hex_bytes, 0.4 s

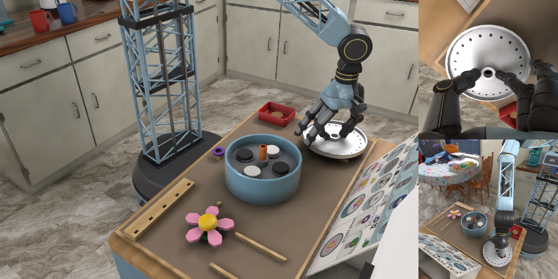R 358 603 868, 0 100 0, -99 0 -16, 30, tips 0 -28 176, 30 100 174, 0 25 178, -30 104 172. Camera 666, -2 58 82, 100 4 0

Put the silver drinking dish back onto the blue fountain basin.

81583F6DF800800800E6E800800800800800800800800800800800800
